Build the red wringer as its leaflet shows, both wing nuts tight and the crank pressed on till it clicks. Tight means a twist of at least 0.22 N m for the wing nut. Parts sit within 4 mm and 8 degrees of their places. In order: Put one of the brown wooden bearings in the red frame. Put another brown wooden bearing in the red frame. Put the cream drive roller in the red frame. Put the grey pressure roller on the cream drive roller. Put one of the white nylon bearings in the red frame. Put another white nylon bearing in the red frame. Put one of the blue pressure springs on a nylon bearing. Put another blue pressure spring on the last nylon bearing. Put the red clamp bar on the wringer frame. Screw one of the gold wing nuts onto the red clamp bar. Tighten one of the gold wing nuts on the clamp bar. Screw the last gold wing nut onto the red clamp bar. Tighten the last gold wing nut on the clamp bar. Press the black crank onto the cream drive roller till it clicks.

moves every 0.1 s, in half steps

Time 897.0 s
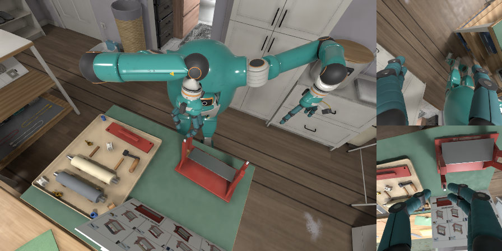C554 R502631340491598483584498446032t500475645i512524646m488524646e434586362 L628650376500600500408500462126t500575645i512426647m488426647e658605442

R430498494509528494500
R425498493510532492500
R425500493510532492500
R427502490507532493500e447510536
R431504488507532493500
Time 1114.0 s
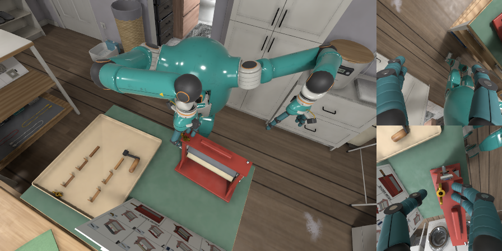C554 R503636334500600500565500576046t500468645i512531647m488531647e438595366 L611650364500600500403500476126t500575645i512426647m488426647e651605425

Rt500505500i500494500m500495500
Rt500505500i500494500m500495500
Rt500505500i500494500m500495500
Rt500504500i500494500m500495500
Rt500504500i500494500m500495500
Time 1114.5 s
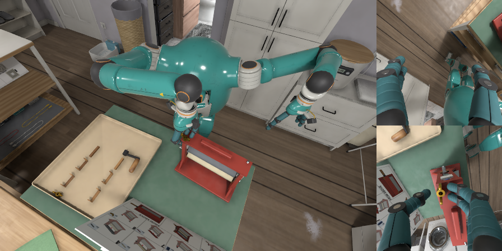C554 R503636334500600500565500576031t500475645i512523647m488524647e438595366 L611650364500600500403500476126t500575645i512426647m488426647e651605425

Rt500504500i500494500m500495500
Rt500504500i500494500m500495500
Rt500504501i500494500m500495500
Rt500504501i500494500m500495500
Rt500505500i500494500m500495500
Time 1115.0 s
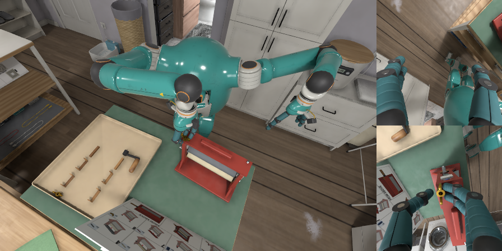C554 R503636334500600500565500576017t500481646i512514647m488517647e438595366 L611650364500600500403500476126t500575645i512426647m488426647e651605425

Rt500506500i500494500m500495500
Rt500506500i500499500m500495500
Rt500506500i500500499m500494500
Rt500502499i500496498m500498499
Rt500509496i500488496m500492497
Rt500516492i500483494m500487494
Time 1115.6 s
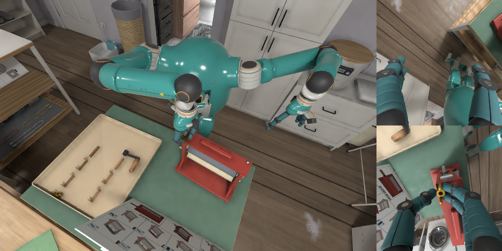C554 R503636335500600500565500576008t500487646i512511647m488512647e438595366 L611650364500600500403500476126t500575645i512426647m488426647e651605425

Rt500516492m500487494
Rt500517492i500484493m500487494
Rm500486494
Rt500517492i500484493
Rt500519490i500483492m500485493
Rt500520490i500482492m500484493
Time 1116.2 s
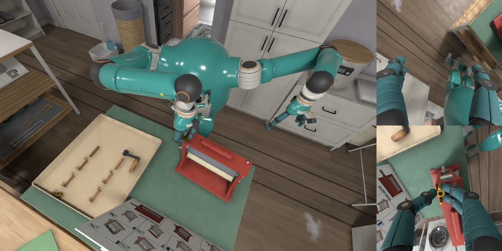C554 R503636335500600500565500576005t500488645i512510647m488511647e438595366 L611650364500600500403500476126t500575645i512426647m488426647e651605425

R500500500500506500500t500522488i500480491m500482492
R499500502500544500500
R499500502500584500500e497480508
R497500501500602500500i500483491m500481491
R499498502500606500500
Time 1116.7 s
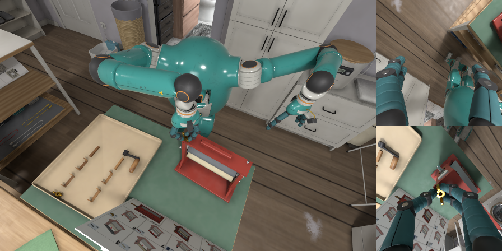C554 R503636335500600500597500523005t500488645i512508647m488512647e438592368 L611650364500600500403500476126t500575645i512426647m488426647e651605425

R499498502500606500500t500520490i500484493m500483492e502476511
R499498502499606502500t500522488i500483492m500481491
R499498502499606502500t500520490i500485493m500483492
R499498502500606500500t500522489i500483492m500481491e501474513
R499498502500606500500
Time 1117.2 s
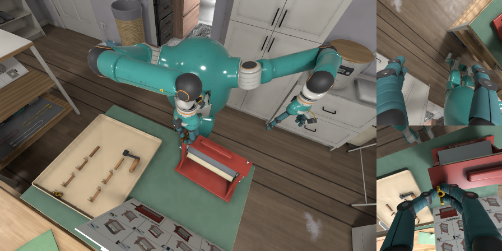C554 R504636335500600500572500431005t500489645i512509647m488512647e438586370 L611649364500600500403500476126t500575645i512426647m488426647e651606425

R499500502500606500500
R499500502500606500500e505476513
R499498502500606500500
R499498502500606500500
R500498500500606500500e513474513
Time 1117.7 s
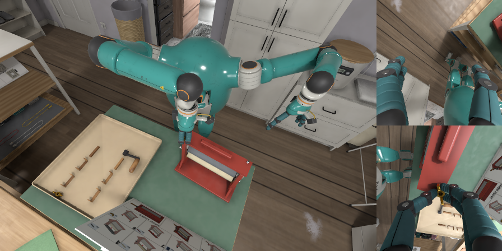C554 R504636335500600500480500402005t500489645i512508647m488512647e439580374 L611650364500600500403500476126t500575645i512426647m488426647e651605425

R500498500502606501500
R500498500500598500500
R499498502500562500500e507482512
hold
hold
